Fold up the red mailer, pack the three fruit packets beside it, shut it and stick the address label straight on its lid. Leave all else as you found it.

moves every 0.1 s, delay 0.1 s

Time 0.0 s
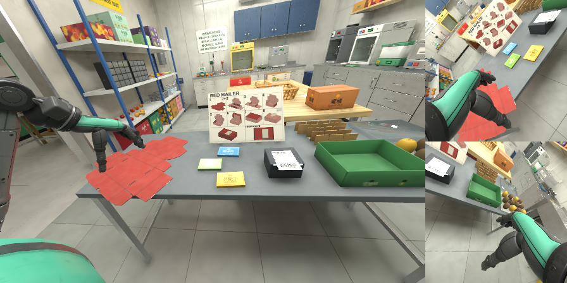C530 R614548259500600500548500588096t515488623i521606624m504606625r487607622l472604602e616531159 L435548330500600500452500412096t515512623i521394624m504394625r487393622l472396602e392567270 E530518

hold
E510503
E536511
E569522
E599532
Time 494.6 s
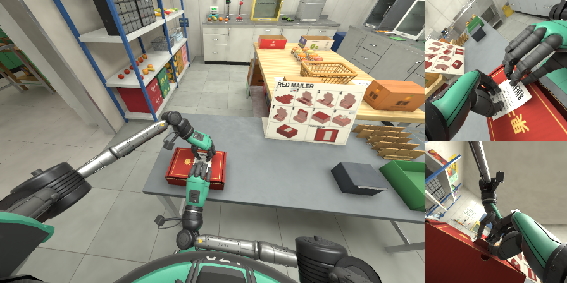C548 R490616322513537592505407537025t515524624i521563625m504563626r488564621l472566609e563598251 L493622339500600500401500512021t515472624i521436625m504435625r487435622l473433610e416573283 E506544

R499499494 Lt500499501
R499499493
R500500495t500503500
R500500496t500503500 L499505500t501498500
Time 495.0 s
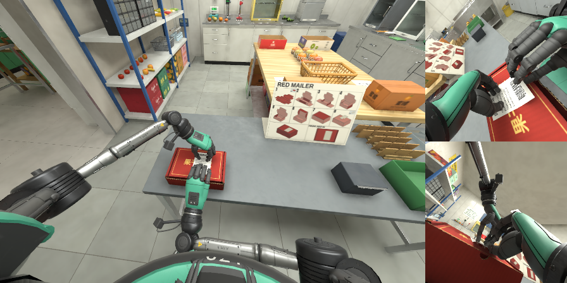C548 R490616319513537592505407537023t515525625i521563625m504563626r488564621l472566609e563598250 L493622339500600500401500512021t515472625i521436625m504436625r487435622l473433610e416573283 E506544

R500500495t500504500
R499500495t500503500 Lm500499500
R499500496 L500505499t500499499
hold
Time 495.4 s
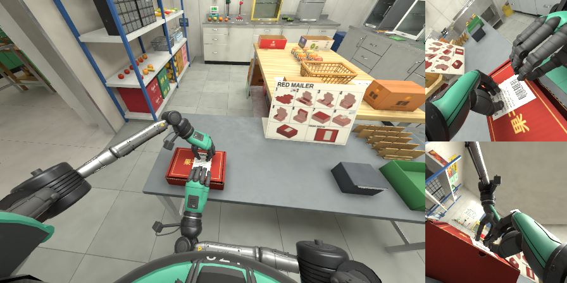C548 R489616317513537592505407537019t515529625i521563625m504563626r488564621l472566609e563598249 L493622339499600500401500512021t515471625i521435626m504436625r487435622l473433610e416573283 E506544

Lm499499500
L500505499
hold
hold
Lm500499501
R500500501 L500506499
Lt501498500m501499501
Li500499500
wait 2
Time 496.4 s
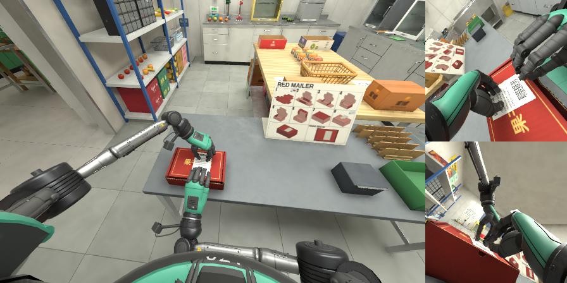C548 R489616316513537592505407537018t515530624i521563625m504563626r488564621l472566609e563598249 L493622339500600500401500512021t515472624i521435625m504435625r487435622l473433610e416573283 E506544

L500505501t500504500i500493500m500492501r500494500l500494500
L500505504t500511500i500485500m500486500r500489500l500489500
L501504507t500514500i500484499m500484500r500489500l500489500
L501504508t499515500i500486500m500485501
L501503508t499511500m500490501
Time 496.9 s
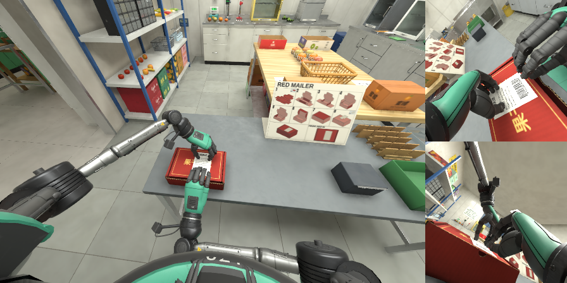C548 R489616317513537592505407537018t515530624i521563625m504563626r488564621l472566609e563598249 L493622340500600500401500512033t516476624i521427625m504428625r487427622l473425610e417573284 E506544

L500504508t498508500i500502501
R500500501 L500504507t499498500i500501500
Lt500482498i500507500m499503500
Lt500475496i500509499m499506500r500501500l500501499
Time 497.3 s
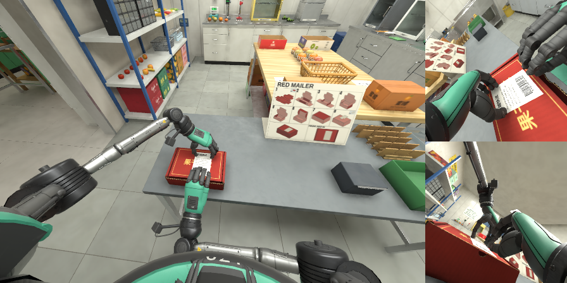C548 R489616317513537592505407537018t515530624i521563625m504563626r488564621l472566609e563598249 L494622344500600500401500512054t516488624i521419625m505419624r487423622l473421610e419573285 E506544

Lt500480497i500507500r501500500l500500499
Lt499509501i500501500m500503501
R504496498499500500500t500495500i500505500m500506500r500505500l500505500 Lt499516503m500502501
R512488494498499500500t500489500i500511500m500512500r500511500l500511500
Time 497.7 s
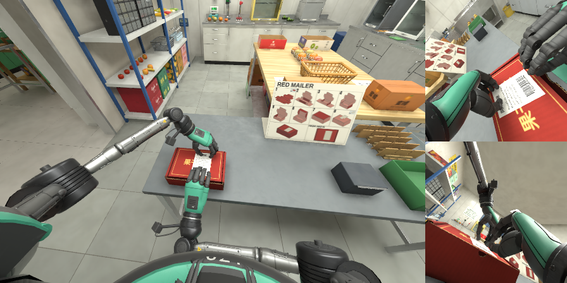C548 R489616317513537592505407537018t515530624i521563625m504563626r488564621l472566609e563598249 L494622344501600500401501512027t516466621i521425625m504423624r488423622l473422609e419573285 E506544

R519482491497498501500t500485500i500516500m500515500r500515500l500513500 Lt500507501m500502501r499500500
R521480490496498501500t500483500i500517500m500516500r500516500l500517500 Lt500506501m500502501
R528482493496499500500t500482500i500517500m500517500r500516500l500514499 Lt500506501
R540485500496500500500t500482500i500517500m500518500r500517500l500514497e543489497
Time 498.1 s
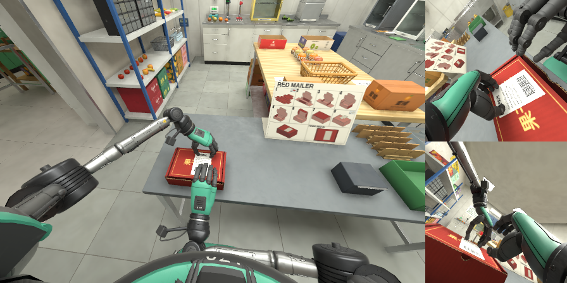C548 R495611314511541591505409540043t515518625i521577625m504576626r488577621l472578609e573598247 L494622344501600500401501512042t515480624i521424625m504423625r488423622l473421609e419573285 E506544

R550487505495500501500t500483500i500518500m500518500r500518500l500512495e549483497 Lm500501501
R553487507494501501500t500484498m500516499r500516500l500512495e551479494 Lt500504500
R550489506495501500500i500508498l500508496e546477492
R543493506496500500500i500504499r500505500 Lt499503500
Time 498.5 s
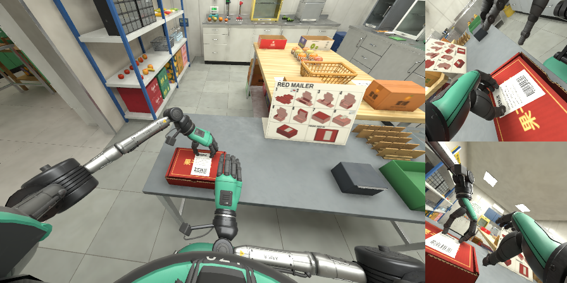C548 R513605313510548587506412547089t515495625i521600626m504599626r488599622l472597606e594591246 L494622344501600500401501512044t515483624i521424625m504423625r487423622l473421609e419573285 E506544

R539496507496500500500m500502500l500502499
R537498508496501501500l499504498 Lm499501501
R537498507497501501500 Lt499500500
R537498507497500500500
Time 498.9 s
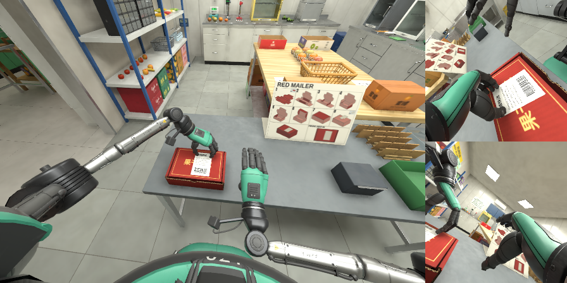C548 R533602316510554583506416554096t515488623i521606624m504606625r487607622l472603603e609581241 L494622344501600500401501512047t515485624i521424625m504423625r487423622l473421609e419573285 E506544

R529498505497500500500 Lt500499501
R514499503 Lt500498500
L498504501t500498500
Lt500498500
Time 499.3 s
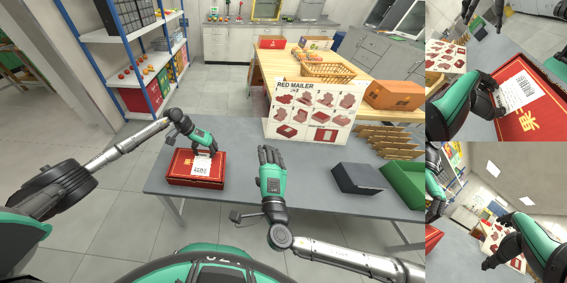C548 R545602318509557581507418557096t515488623i522606624m504607625r487607622l472604602e617573238 L494622344501600500401501512046t515485625i521424625m504424626r487423622l473421609e419573285 E506544

Lm500501500
Lt500499500
hold
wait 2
L499504500t500499499
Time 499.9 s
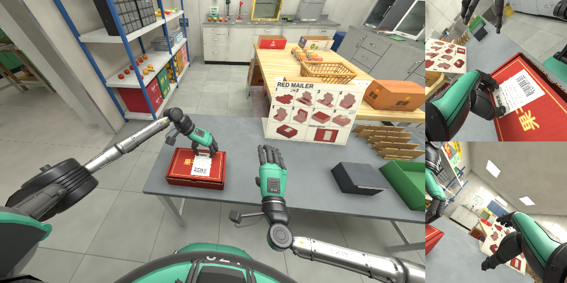C548 R545602318510557581507418557096t515488623i522606624m504607625r487607622l472604602e617573238 L494622344500600500401500512045t515483625i521424625m504423625r487423622l473421609e419573285 E506544

L498504494
L497504486
L496504480
L496504478m501500501
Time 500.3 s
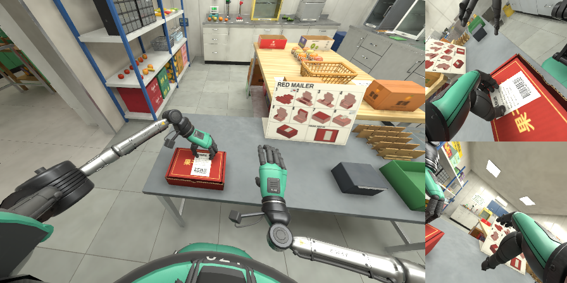C548 R545602318510557581507418557096t515488623i522606624m504607625r487607622l472604602e617573237 L494622340500600500401500512043t515482624i521424625m503425625r487423622l473421609e417573283 E506544

L497504479m501499501
L497503479t500501501m501498501
L497504479
L497504479m501497501
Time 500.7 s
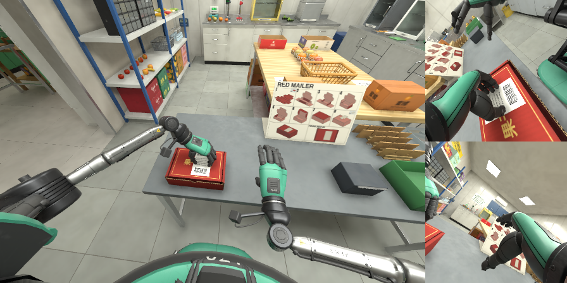C548 R545602318510557581507418557096t515488623i522606624m504607625r487607622l472604602e617573238 L492622332500600500401500512043t514483624i521424625m504426625r487423622l473421609e411574279 E506544

L497504479m501497501
L497504479
L498504485t502500500m500497501
Lt502499500
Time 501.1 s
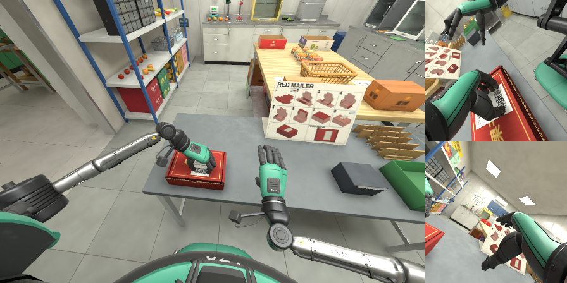C548 R545602318510557581507418557096t515488623i522606624m504607625r487607622l472604602e617573238 L492622324500600500401500512044t514483625i521424625m505424625r487423622l473421609e407573275 E506544

L500503497t503499500
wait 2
Lm500497501
L500504498
Lm500497502
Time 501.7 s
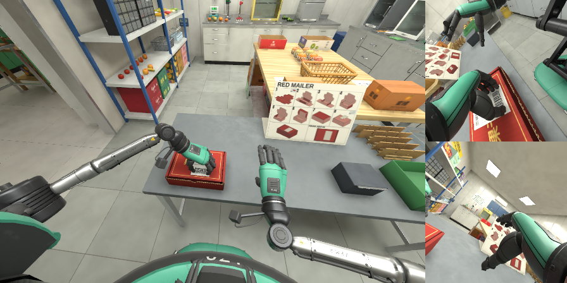C548 R545602318510557581507418557096t515488623i522606624m504607625r487607622l472604602e617573238 L491622323500600500401500512044t516483625i521424625m504424625r487423622l473421609e406573274 E506544

hold
hold
Lt500499500
hold
hold
Lt499500500m500496502
hold
hold
Lt499500500
Lm501495501
hold
hold
Lt499500500
hold
hold
hold
Lt498501500
hold
hold
Lm500495502
hold
L500504499
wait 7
Lt500501499
hold
L499504499t500501500
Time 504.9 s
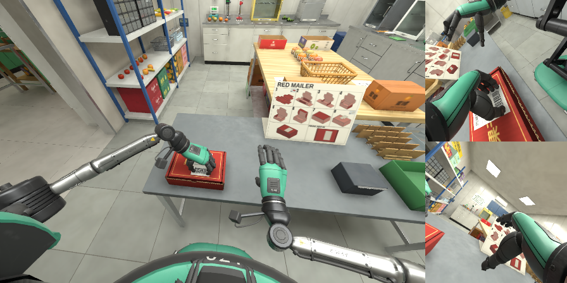C548 R545602318510557581507418557096t515488623i522606624m504607625r487607622l472604602e618573238 L491622323500600500401500512044t514483624i521424625m504424625r487423622l473421609e406573274 E506544

L493504497
L487504495t501500501
L484504497
L484504502m501502501
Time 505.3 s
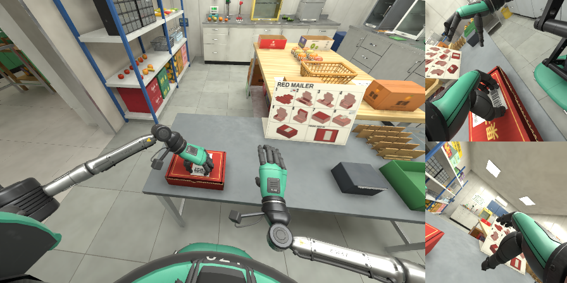C548 R545602318509557581507418557096t515488623i522606624m504607625r487607622l472604602e617573238 L488622322501600500401501512048t515484624i521424625m503417626r487423622l473421609e404572272 E506544

L489505511t500499500m501506500
L496505520m501508500
L500504525m499509500
L501504525m499506500
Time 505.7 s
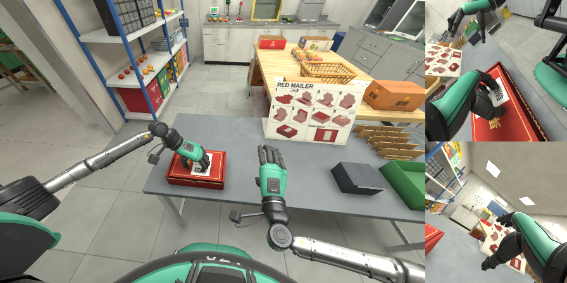C547 R545602318510557581507418557096t515488623i522606624m504607625r487607622l472604602e618573238 L486622327501600500401501512047t515483625i521424625m505419626r487423622l473421609e404572274 E506544

L501504524m499503500
L501504524
L501504525m499499501
L501504524
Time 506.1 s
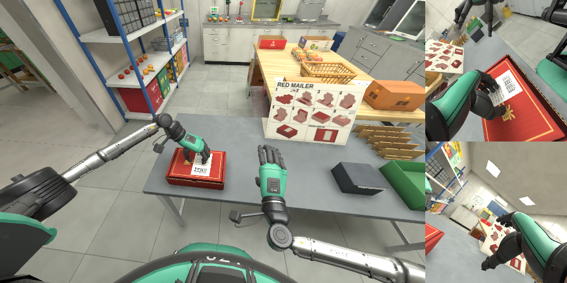C547 R545602318510557581507418557096t515488623i522606624m504607625r487607622l472604602e617573238 L486622336501600499401501512042t517482624i521424625m505427625r487423622l473421609e410572279 E506544

L501504516t497501500m499497501
Lt497501500m499496502
Lm499495502
Lt497501500m499494502
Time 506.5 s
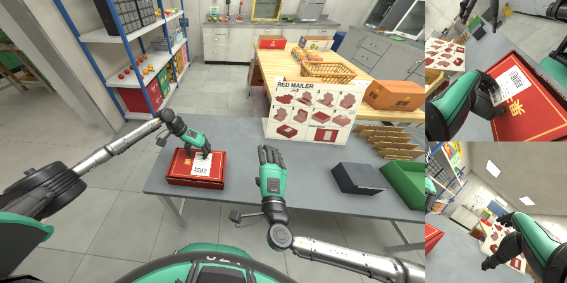C548 R545602318510557581507418557096t515488623i522606624m504607625r487607622l472604602e617573238 L487622343500600499401500512042t516482624i521424625m504427625r487423622l473421609e414572283 E506544

hold
Lm499493502
Lt498501500m499493502
Lm499492502
Lm499492502
Lm499491502
hold
Lt499502500
Lm500491503
L499500501t499507500i500496500m500486502r500495500l500496500
L498489501t499513499i500490500m500479501r500490500l500490500
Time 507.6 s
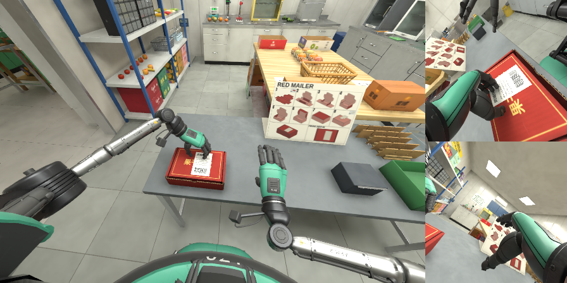C548 R545602318510557581507418557096t515488623i522606624m504607625r487607622l472604602e618573238 L487622343500600500401500512044t514483624i521424625m504425625r487423622l473421609e414572283 E506544

L492478500500499499500t500515499i500485500m500474499r500485500l500489500
L479471497500497495500t501516500i500484500m500485498r500484500l500489498
L467472494499495492500t502515500i500486501m501491499r500484500l500489496
L462473493499494491500t501513499i500486499m501495500r500486500l499487494
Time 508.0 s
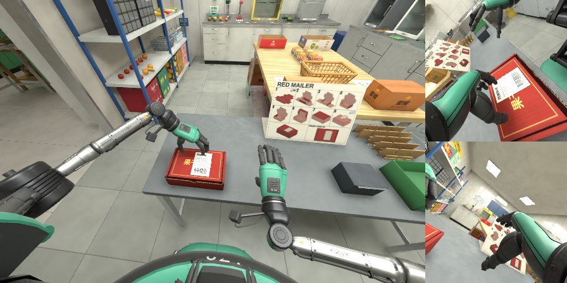C548 R545602318509557581507418557096t515488623i522606624m504607625r487607622l472604602e617573237 L481613342505600500400505509085t514502624i521406625m503398625r487405622l473407608e409569280 E506544

L460476493499494491500r500490500l499489495
L457482495499493492500t500504499m500498500
L453487496499492494500
L452489496499492495500
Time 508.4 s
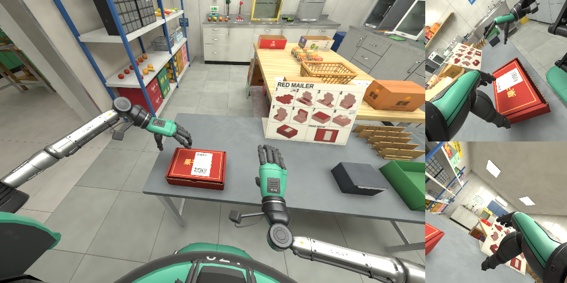C548 R545602318509557581507418557096t515488623i522606624m504607625r487607622l472604602e618573237 L466604340516599500401516500096t515511623i521395625m504394625r487393622l472396602e395564270 E506544

L452488496500493495500
L452488496500493495500
L459490497500493496500
L478495498
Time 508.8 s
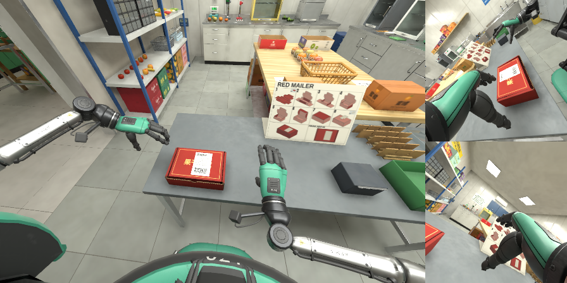C548 R545602318509557581507418557096t515488623i522606624m504607625r487607622l472604602e618573237 L446599338524597503403524489096t515512623i521395624m504394625r487393622l472395602e385554258 E506544

L494499499
hold
hold
L500500500500500499500
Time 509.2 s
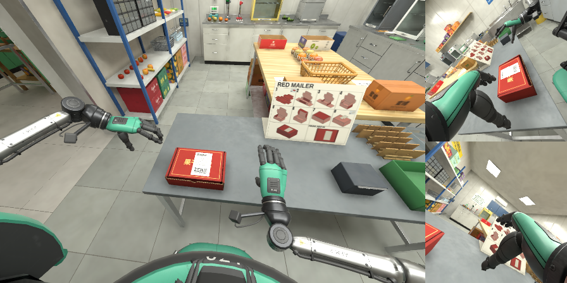C548 R545602318510557581507418557096t515488623i522606624m504607625r487607622l472604602e617573237 L440598337525597503404525486096t515512623i521395624m504394625r487393622l472395602e383551256 E506544

L500500500
L500500500500500500500
hold
hold
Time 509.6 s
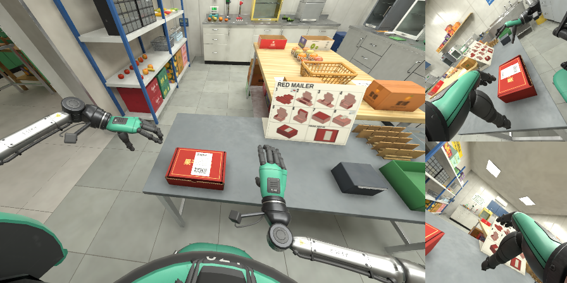C548 R545602318510557581507418557096t515488623i522606624m504607625r487607622l472604602e618573238 L440598337526597503404526486096t515512623i521395624m504394625r487393622l472395602e383551256 E506544

hold
hold
hold
hold
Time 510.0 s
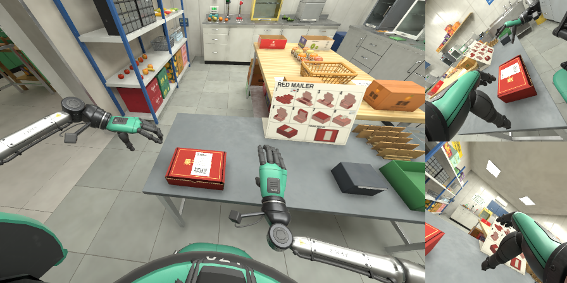C548 R545602318510557581507418557096t515488623i522606624m504607625r487607622l472604602e618573237 L440598337526597503404526486096t515512623i521395624m504394625r487393622l472395602e383551256 E506544

hold
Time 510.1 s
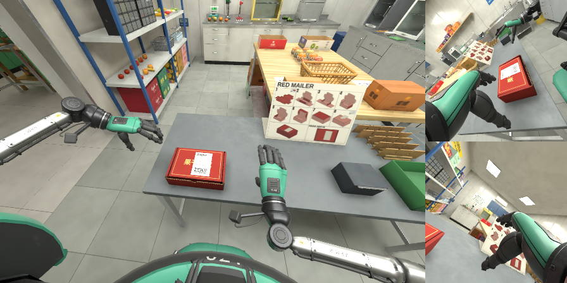C548 R545602318510557581507418557096t515488623i522606624m504607625r487607622l472604602e618573237 L440598337526597503404526486096t515512623i521395624m504394625r487393622l472395602e383551256 E506544

hold
hold
hold
hold
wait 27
done
